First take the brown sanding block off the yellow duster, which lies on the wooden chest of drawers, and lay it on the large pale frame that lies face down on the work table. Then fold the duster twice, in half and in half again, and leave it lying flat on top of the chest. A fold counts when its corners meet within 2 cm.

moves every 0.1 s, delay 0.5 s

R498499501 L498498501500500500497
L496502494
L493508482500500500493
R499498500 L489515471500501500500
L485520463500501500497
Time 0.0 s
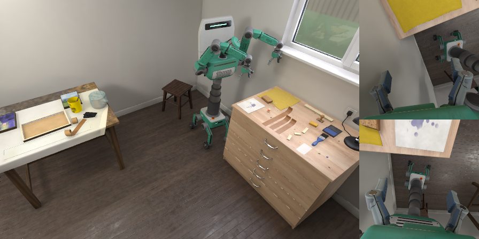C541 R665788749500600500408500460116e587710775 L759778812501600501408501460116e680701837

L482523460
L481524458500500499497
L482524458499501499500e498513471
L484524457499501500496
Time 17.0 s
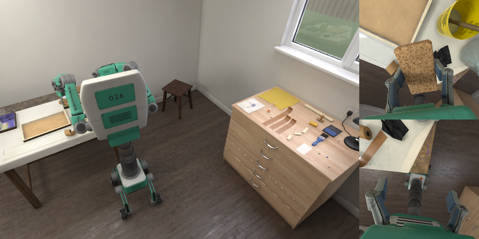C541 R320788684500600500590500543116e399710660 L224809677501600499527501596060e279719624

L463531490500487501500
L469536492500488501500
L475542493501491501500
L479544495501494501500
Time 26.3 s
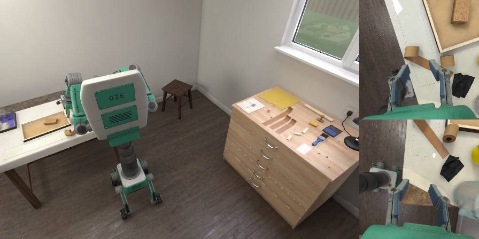C541 R306817672469594484456501590047e400732694 L245817641470594484457502590046e306705607

B500490519
B501484530
B501478541
B501472552
B502467561
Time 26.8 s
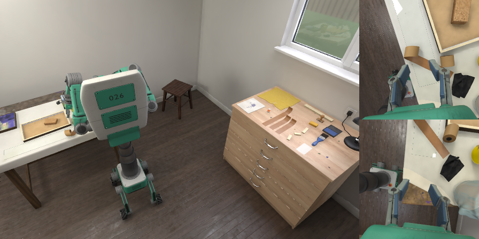C541 R306817671469594484456501590047e400732695 L245817640470594484456502590046e306705607

B502464568
B503462574
B503460579
R500499499 B504458582
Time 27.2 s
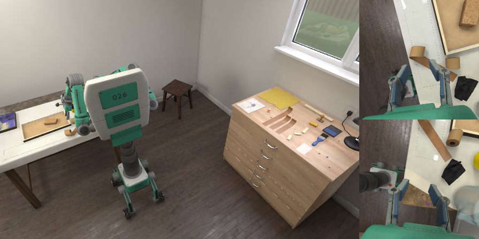C541 R305817668471594482448501585047e397732702 L248817631472594481448502585046e314705603

B503457583
B503457582
B503458579
B503460575
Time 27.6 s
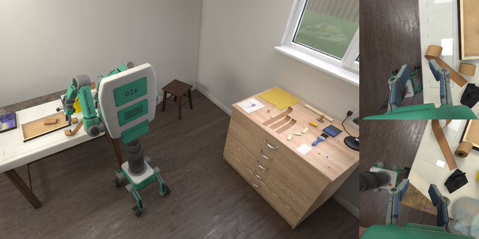C541 R306816661475594476432500573047e388732713 L257817614476594476432501573046e327705599

B503463570
B502467562
B502472554
B501477545
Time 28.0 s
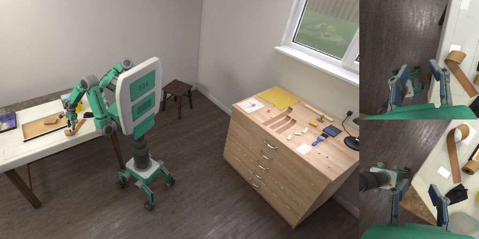C541 R308817653482594471416501555047e375732722 L272817595482594471417501555046e343705598

B501483534
B500488522
B500494511
B498496508
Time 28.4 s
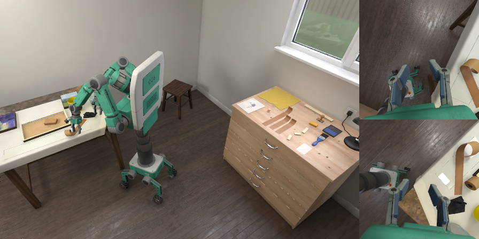C541 R311817647488594468407501537047e364732727 L287817584488594468407501538046e355705599

B493492516
B486483530
B480475543
B475468555
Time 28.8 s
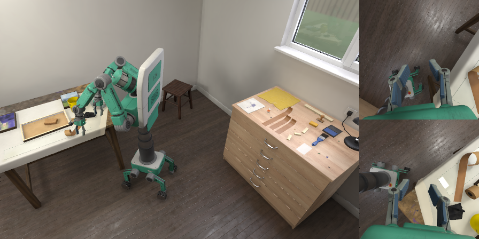C541 R313817645490594467404501529047e360732729 L295817579491594467404501529046e360705600

B472462565
B469458572
B467456577
B467456578
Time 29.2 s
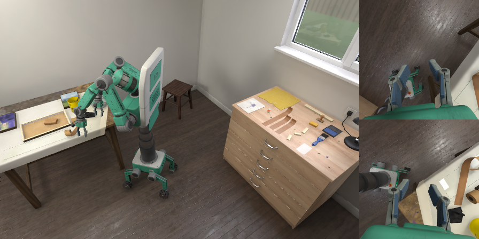C541 R317817640493594467403501523047e360732729 L303818573494594467403502523046e371705601

B468458577
B470460572
B473464564
B477469554
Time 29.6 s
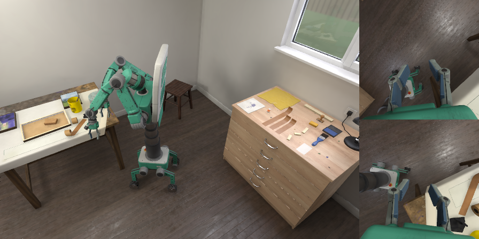C541 R336817636499594465400501504047e360732731 L334817568500594466400501504046e397705607

B481477543
B487484530
B493492515
B494496509
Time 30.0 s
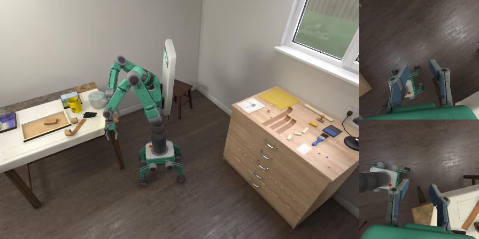C541 R357816633506594466402500483047e360732730 L370817566507594467401501483046e421705617

B487496516
B476491531
B465486546
B455482558
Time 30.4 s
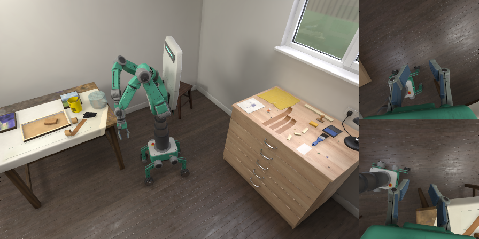C541 R368816634510594467404500472047e360732730 L388816569511594467404501472046e431705623

B448479567
B444477573
B443476575
B444477574
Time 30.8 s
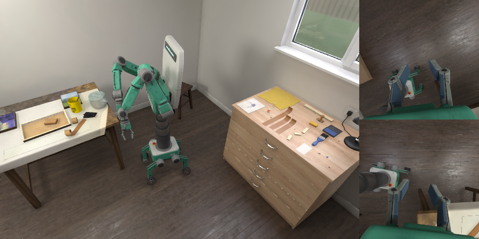C541 R377817632513594468406501465047e365732728 L402817568513594469406502466046e445705627

B447479569
B453482561
B462486549
B474490535
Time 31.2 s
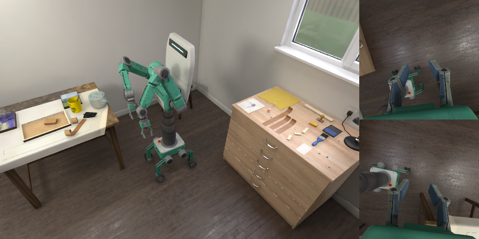C541 R407817634518594471415501448047e377732726 L444817577519594472415501448046e475705644

B486495519
B492499510
B488503514
B476506528
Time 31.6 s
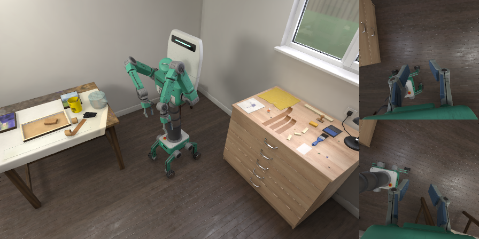C541 R436816642523594475426500433047e387732725 L483816593524594475426501433046e499705662

B462508544
B451510557
B443511567
B438511572
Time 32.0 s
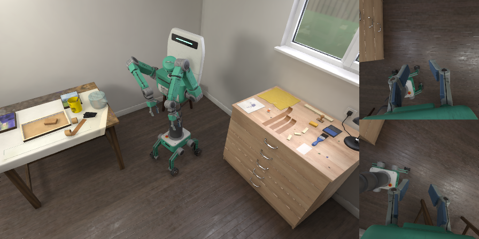C541 R443817645525594476430501428047e391732724 L493817598526594477430502429046e506705666

B436510574
B438510572
B443510567
B451509557
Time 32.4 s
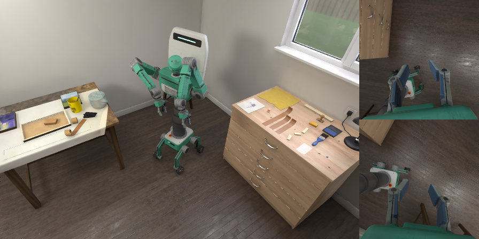C541 R470816649528594480441501420047e410732720 L526817609528594481440502420046e532705681

B463507544
B476505529
B489503514
B495507509
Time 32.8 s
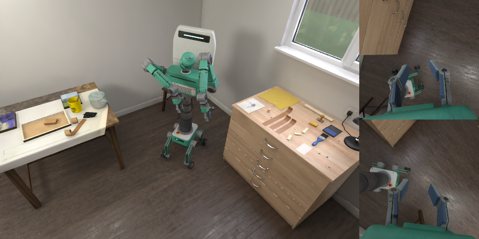C541 R510817662531594486459500409047e434732720 L572817635531594487458501409046e562705707

B492516517
B484528531
B476539544
B471547554
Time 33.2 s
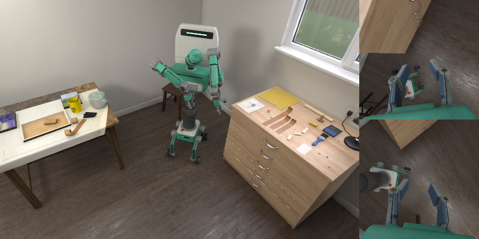C541 R529816674533594490469500405047e444732722 L594817654532594490469501405046e573705720

B466552561
B464554565
B464553565
B465550562
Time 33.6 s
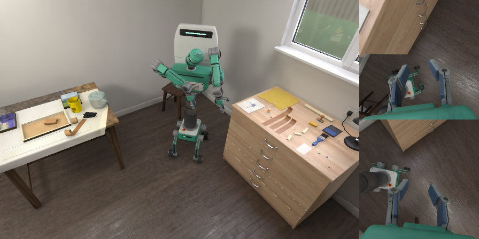C541 R541817675535593492475501403047e461732717 L607816660535594493475502403046e589705726

B468545556
B474539548
B481530537
B488520523
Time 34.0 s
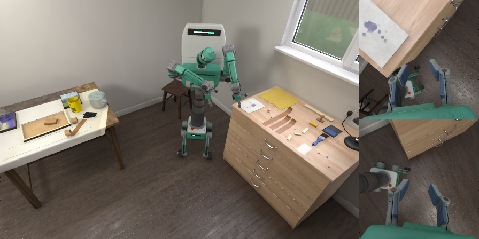C541 R587817686534594498493501400047e499732713 L655817683534594499493502400046e623705745

B495509511
B501509510
B504519520
B506534533
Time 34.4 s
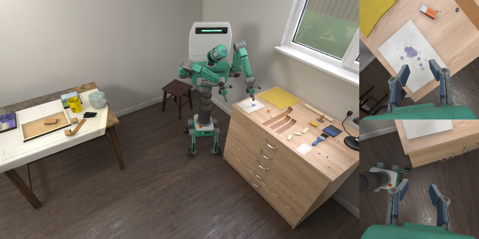C541 R620816703534594503508500400047e525732715 L688817710533594504508501400046e643705764

B508548545
B510558554
B510563561
B510564564
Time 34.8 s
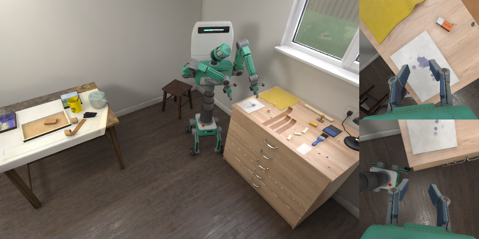C541 R626816706535594505513500401047e533732713 L694816716534594506512501401046e649705768

B509562564
B508557560
B507550553
B507541542
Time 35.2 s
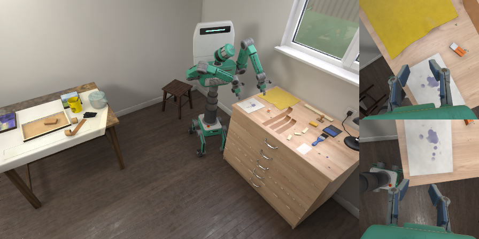C541 R660817712534594510526501404047e572732707 L725817731533594510526502403046e679705777

B505529530
B503516517
hold
hold
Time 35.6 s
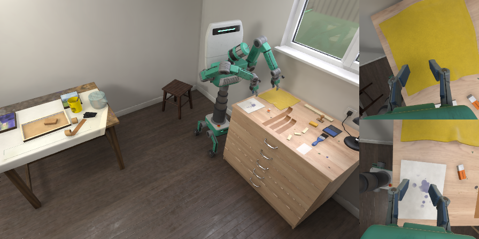C541 R701817727531594515543501410047e611732705 L763817758530594516543501410046e704705793

hold
hold
hold
hold
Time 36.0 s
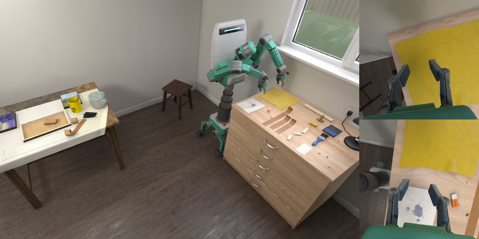C541 R717817735529594517550501413047e623731705 L776817770528594518549501413046e710705799

hold
hold
hold
hold
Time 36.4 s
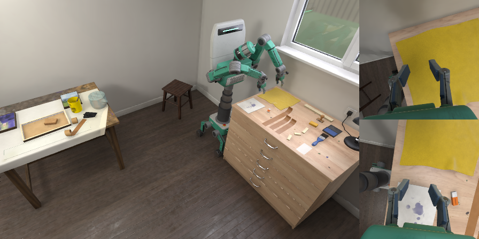C541 R714816734530594518550501413047e623732705 L773816769529594518549502413046e711705799

R500508507 L501508509 B500500500
R503518515500499500500 L504520518500499500500
R505527522500498500500 L507529525500498500500
R507529524500498500500 L508532527
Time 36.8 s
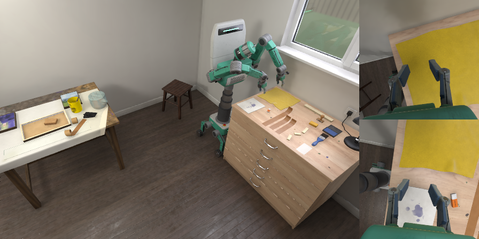C541 R716817735530594518550501413047e624732705 L775817770529594518549502413046e712705799

R506530523 L506531526500499500500
R506527522500499500500 L505528524500499500500
R504524519500499500500 L505523521500498499500
R504521516500498499500 L504520519
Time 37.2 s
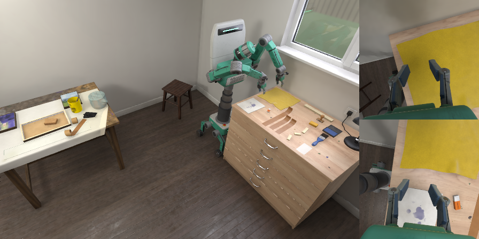C541 R717822738530594518551501414047e629733708 L776822774529594518550502413046e716707796

R503517512 L503516515500499500500
R502513509500499500500 L502511511500499500500
R500507506500499500500 L501505506
hold
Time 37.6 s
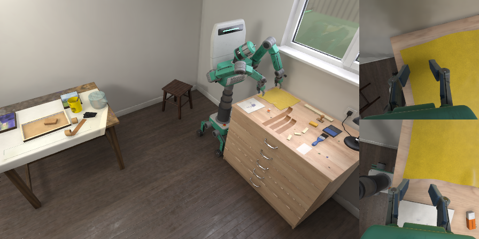C541 R720834748529594519552501415047e639737714 L780836785528594519552502414046e723712788

hold
hold
hold
R499499500 L499499500
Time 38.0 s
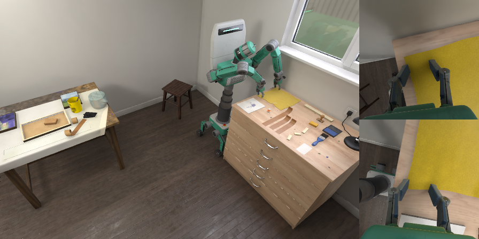C541 R722842753528594519554501416047e644740716 L782843790528594519553502416046e728715785

R499500501 L499500501
R500501501 L500501501
R500502501
R500502501 L500500501
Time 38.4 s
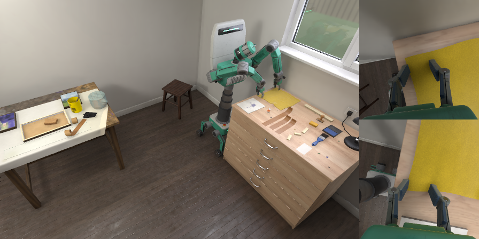C541 R722842753529594519554501416047e644740716 L781843790528594519553502416046e728715784

R499501501500500500490 L499501501500500500490
R499501501500500500490
R499502501500500500490
hold
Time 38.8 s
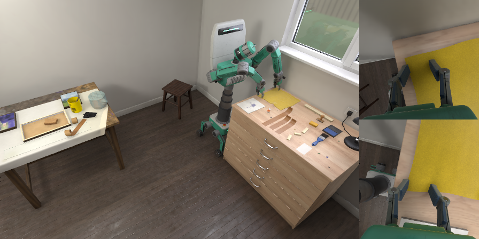C541 R722843753529594519554501416047e644740717 L782843791528594519553501415046e728715784

R499501501 L500501501500500500500
R499501500500500501497
L499501501500500500497
R499502501
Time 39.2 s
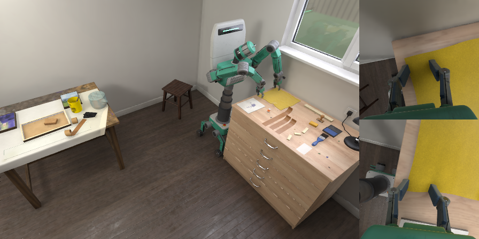C541 R722843753529594519554500416047e645740717 L782844791528594519553501415046e729716784

hold
hold
R498501501501500500490 L499501501501500500490
hold
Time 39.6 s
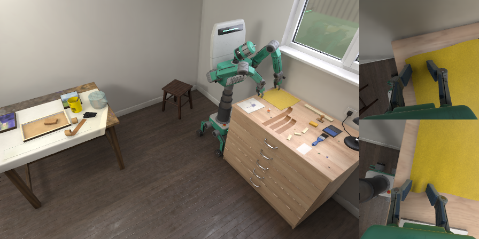C541 R723843753529594519554500416034e645740717 L782844790528594518553500415033e729716784

R498502501500500500497 L498501501501500501497
hold
R498502501500500501490 L498501502500500500490
hold
hold
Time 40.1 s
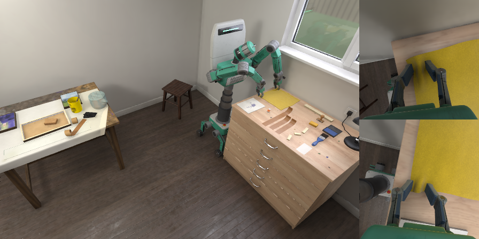C541 R723843753529594519554500416025e645740717 L782844790529594519553500415023e729716784

hold
hold
L499501501
hold
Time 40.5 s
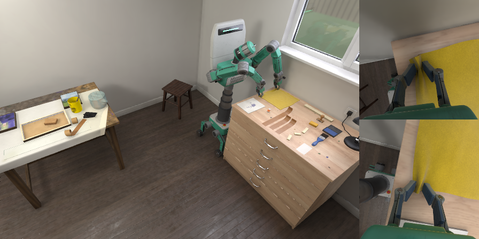C541 R723843753529594519554500416012e645740717 L782844790529594518553500415011e729716784

hold
hold
hold
R499502501
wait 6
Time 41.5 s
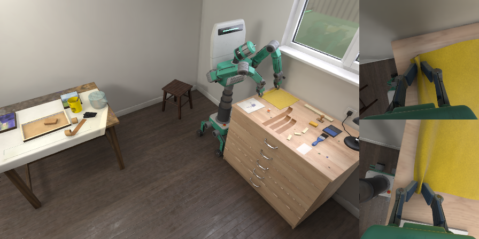C541 R723843753529594519554500416012e645740717 L782844790529594518553500415011e729716784

hold
hold
L499502502
hold
L499501502
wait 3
L499501501
hold
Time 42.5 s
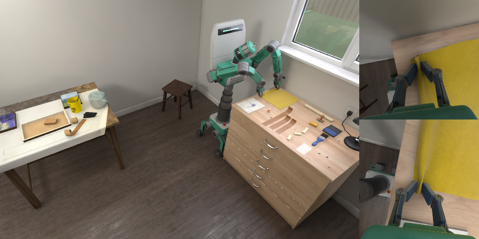C541 R723843753529594519554500416012e645740717 L782844790529594518553500415011e729716784

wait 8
L499502502
hold
L499501502
hold
hold
hold
L499501501
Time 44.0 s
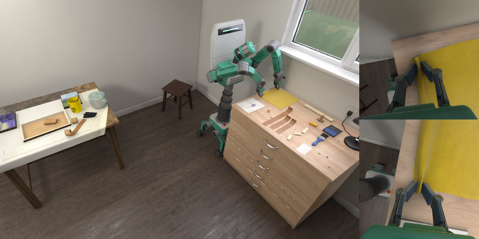C541 R723843753529594519554500416012e645740717 L782844790529594518553500415011e729716784

hold
hold
hold
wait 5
R498502501501500500494 L499502502501500500494
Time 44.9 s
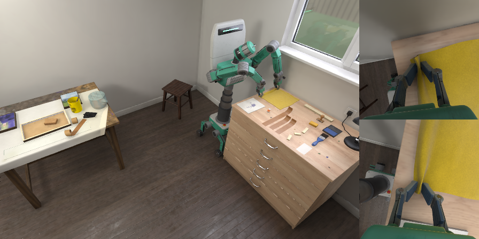C541 R723843753529594519554500416012e645740717 L782844790529594518553500415011e729716784

R498502501501500500494 L499501502501500500494
R498502500500500500494 L499501501501499501494
hold
R498502501 L498501502500500500500
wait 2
L499501501501500500490
hold
